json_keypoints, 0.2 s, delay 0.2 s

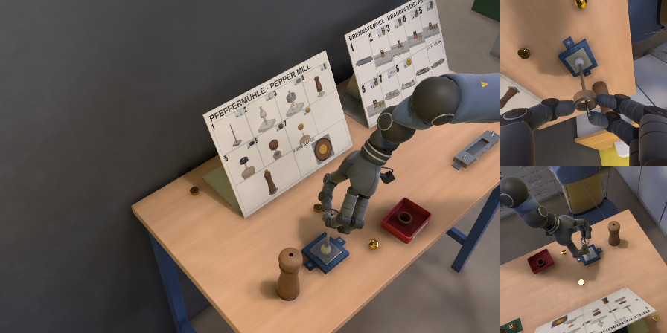R 649 -213 151, 13 49 -86, -86 49 15, 25, tips 0 -24 159, 15 28 161, -15 18 158. Base. Camera 237 337 1034, 53 -43 -73, -63 -77 -1
{"arm": {"points": [633.9, -271.7, 254.3, 668.4, -223.9, 147.4, 629.6, -201.9, 154.2], "thumb": [0.0, -24.4, 158.8], "index": [15.2, 27.9, 160.7], "middle": [-15.2, 18.5, 158.0]}, "base": [0.0, 0.0, 0.000]}

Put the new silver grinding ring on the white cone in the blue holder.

{"arm": {"points": [632.1, -272.2, 174.6, 660.5, -220.8, 68.9, 634.4, -205.9, 73.5], "thumb": [0.0, -17.1, 155.3], "index": [15.2, 17.0, 156.8], "middle": [-15.2, 18.3, 158.1]}}
